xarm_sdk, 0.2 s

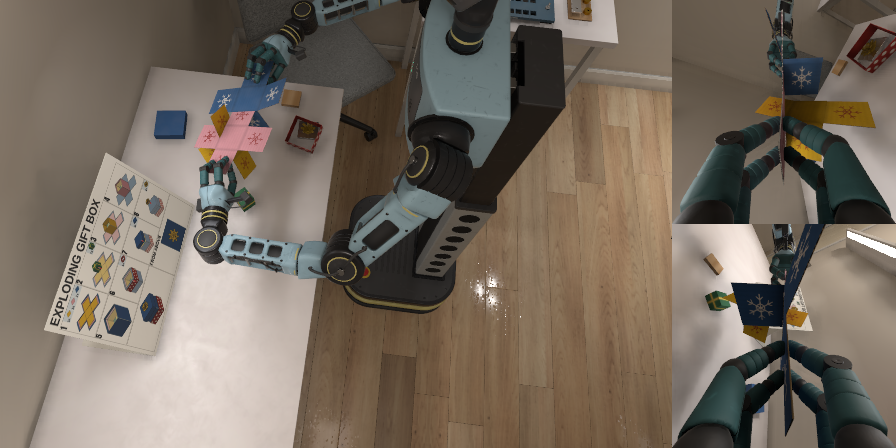R 514 -132 1027, 48 87 -14, 36 -4 93, 0, tips 19 -4 130, 19 6 131, -19 5 131, -19 -5 130. L 548 131 1029, 15 -98 -13, -35 7 -94, 0, tips 19 3 129, 19 -7 131, -19 -5 130, -19 5 130. Base. Camera 220 677 2118, 3 -37 -93, -99 -13 2
right.set_servo_cartesian([514.0, -132.3, 1026.9, 98.8, -19.4, 148.2])
right.set_gripper_position(0)
right.move_thumb(18.5, -3.7, 130.1)
right.move_index(18.6, 6.4, 130.7)
right.move_middle(-18.6, 5.4, 130.9)
right.move_ring(-18.6, -4.8, 130.4)
left.set_servo_cartesian([548.4, 130.5, 1029.2, -97.9, -19.2, -168.9])
left.set_gripper_position(0)
left.move_thumb(19.5, 3.3, 129.0)
left.move_index(18.6, -7.0, 130.8)
left.move_middle(-18.6, -5.4, 130.1)
left.move_ring(-18.6, 4.9, 129.9)
base.move(0.0, 0.0, 0.0)

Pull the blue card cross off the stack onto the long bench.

right.set_servo_cartesian([513.1, -141.5, 1027.2, 98.9, -19.3, 148.0])
right.move_thumb(18.3, 23.3, 111.1)
right.move_index(18.6, -31.6, 97.6)
right.move_middle(-18.6, -34.6, 95.9)
right.move_ring(-18.6, 34.6, 97.5)
left.set_servo_cartesian([549.2, 137.9, 1029.2, -98.1, -19.3, -168.5])
left.move_thumb(18.5, -17.7, 115.0)
left.move_index(18.6, 28.0, 103.8)
left.move_middle(-18.6, 27.6, 104.1)
left.move_ring(-18.6, -28.1, 103.9)
base.move(0.2, -0.1, 0.0)
